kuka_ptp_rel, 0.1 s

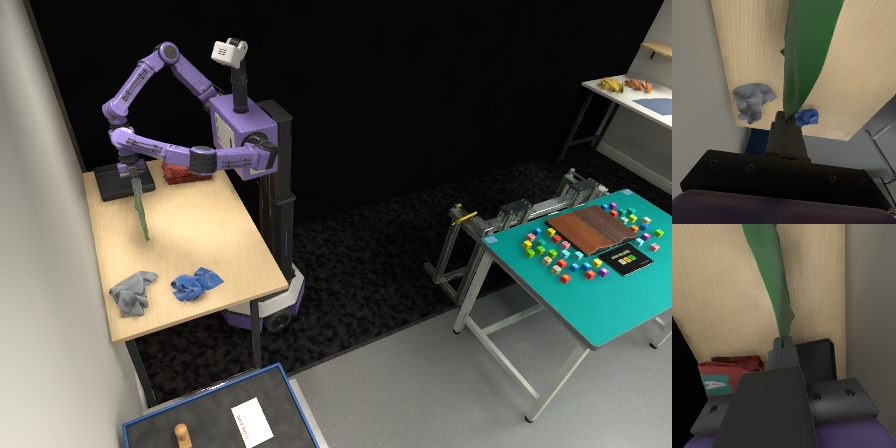R joints 149 20 24 100 -6 -67 -39, 508 -168 1107, 0 14 -99, 99 -13 -1, 2. L joints 110 18 77 80 55 125 -83, 541 99 1107, 2 30 -95, -99 12 1, 2. Torso joints 809. Base. Camera 761 1651 2219, -47 -60 -65, -83 56 8

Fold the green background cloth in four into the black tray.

R: PTP_REL {A1 0.66, A2 0.45, A3 -0.32, A4 2.40, A5 -0.28, A6 1.09, A7 0.20}
R: GRIP(0.0)
L: PTP_REL {A1 -0.64, A2 1.96, A3 0.44, A4 3.41, A5 0.28, A6 -0.38, A7 1.85}
L: GRIP(0.0)
